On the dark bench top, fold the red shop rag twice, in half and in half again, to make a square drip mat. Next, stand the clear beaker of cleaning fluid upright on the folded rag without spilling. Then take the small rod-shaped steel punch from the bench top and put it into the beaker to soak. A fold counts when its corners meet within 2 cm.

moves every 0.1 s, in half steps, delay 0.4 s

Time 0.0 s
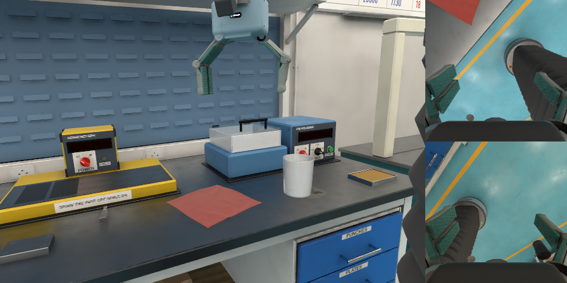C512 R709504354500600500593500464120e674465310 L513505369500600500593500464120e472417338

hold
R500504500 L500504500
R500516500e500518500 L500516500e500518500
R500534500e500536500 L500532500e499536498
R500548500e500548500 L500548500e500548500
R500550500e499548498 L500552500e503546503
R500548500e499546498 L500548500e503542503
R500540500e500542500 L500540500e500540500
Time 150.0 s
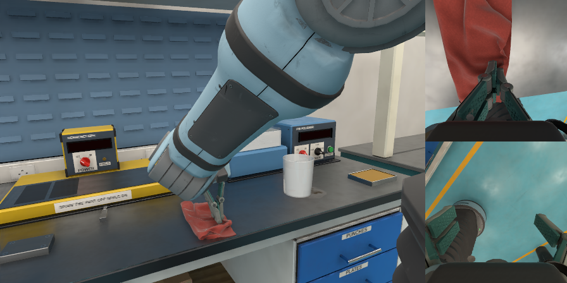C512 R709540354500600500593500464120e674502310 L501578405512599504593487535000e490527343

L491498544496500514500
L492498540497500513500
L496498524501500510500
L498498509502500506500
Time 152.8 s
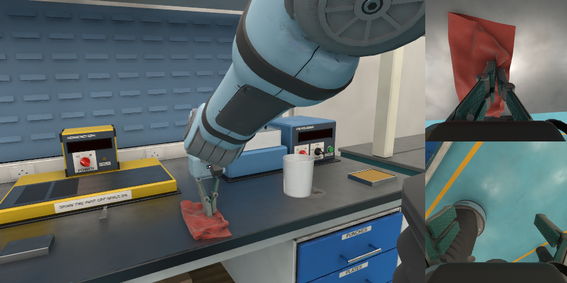C512 R709540354500600500593500464120e674502310 L496580415503600501594497535002e501520355

L483452492502500501500
L476452490501500502500
L467452486501500502500
L463462485502500501500
L475478490
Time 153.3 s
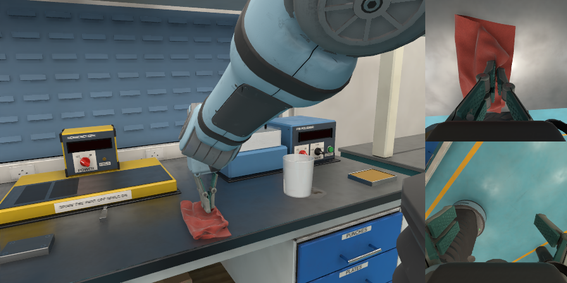C512 R709540355500600500593500464120e674502310 L495576415502600502594497535002e499521354

hold
hold
hold
hold
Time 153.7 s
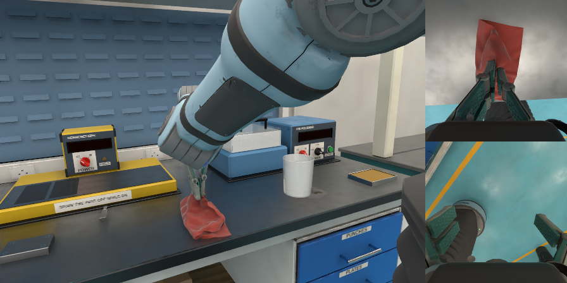C512 R709540354500600500593500464120e674502310 L488566412500600504594498535002e491519351

hold
L495498497
L477488492502500501500
L456480485503500503500
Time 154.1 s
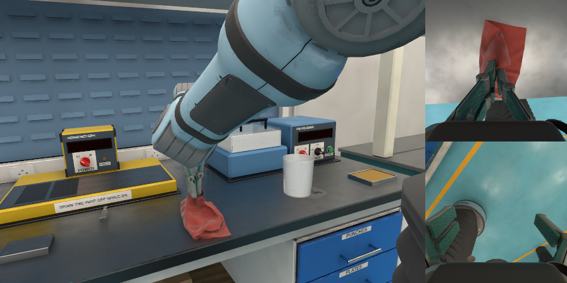C512 R709540354500600500593500464120e674502310 L487565412501600504594498535002e490519351

L447486480502500501500
L442494479502500501500
L443504481503500503500
L447514481504500505500
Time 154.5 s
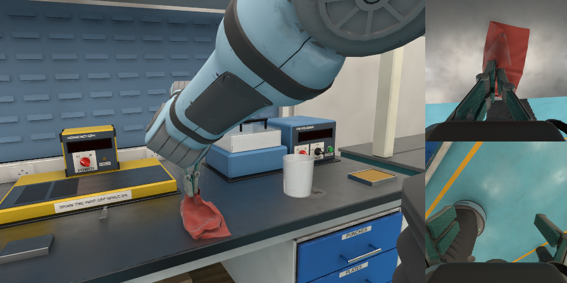C512 R709540355500600500593500464120e674502310 L484563411500600506594499535002e488518349

L449524481
L454532484502500501500
L461540486
L468546488
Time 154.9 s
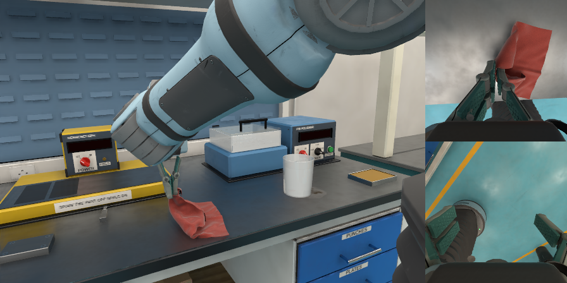C512 R709540354500600500593500464120e674502310 L471563407498600508594499535002e479515344

L477548492
L486544496
L495526497
L500508500
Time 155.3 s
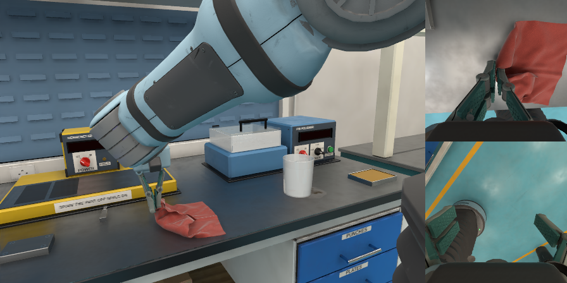C512 R709540354500600500593500464120e674502310 L462571403497600509594499535002e474514339

hold
hold
L495500497500500500514
L488502495
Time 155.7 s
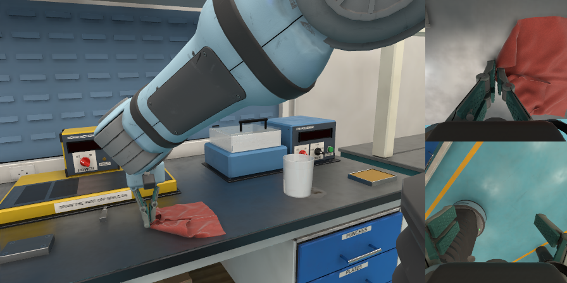C512 R709540355500600500593500464120e674502310 L459579402497600509594500535002e475516339

L484502494
L484502494
L479500491
L476496490
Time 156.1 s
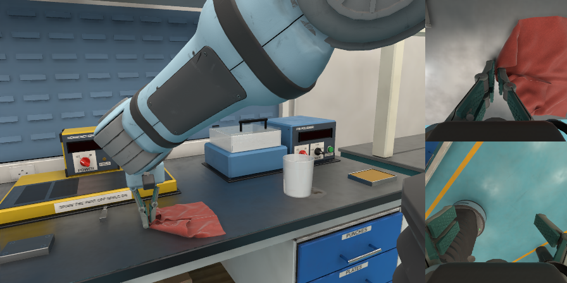C512 R709540354500600500593500464120e674502310 L458579402497600509594500535011e475516339

L481484493
L490466494500500500510
L506446492
L520438490
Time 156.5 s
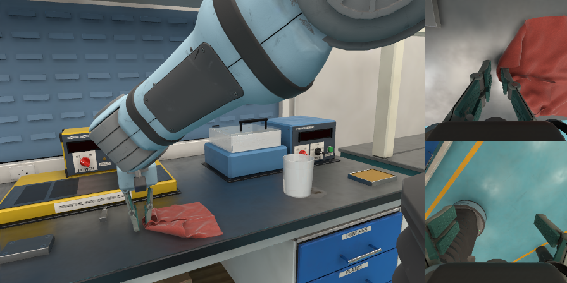C512 R709540354500600500593500464120e674502310 L454579400497600509594500535017e474515338

L516460491
L507486496
hold
hold
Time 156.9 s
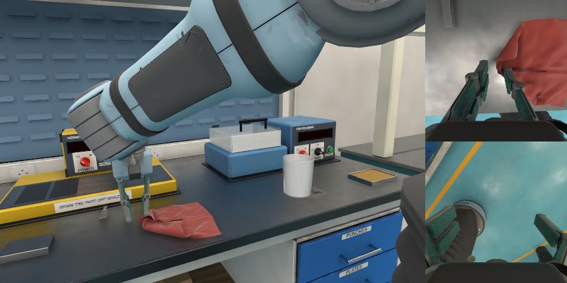C512 R709540355500600500593500464120e674502310 L454570399496599510594500535027e470511335

hold
hold
hold
hold
